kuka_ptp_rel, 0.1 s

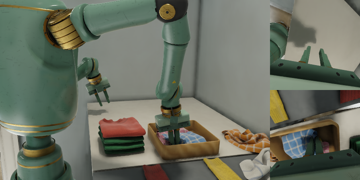R joints -53 124 3 116 65 -32 15, 357 -419 825, 15 -5 -99, -89 43 -16, 6. L joints 9 6 -37 128 48 -140 -19, 360 92 862, 35 -2 -94, 89 -30 34, 30. Torso joints 344. Base. Camera -233 -977 1222, 58 78 -24, 81 -59 1

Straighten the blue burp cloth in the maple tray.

R: PTP_REL {A1 -0.08, A2 -0.57, A3 0.24, A4 0.24, A5 -0.76, A6 -0.45, A7 0.52}
R: GRIP(10.3)
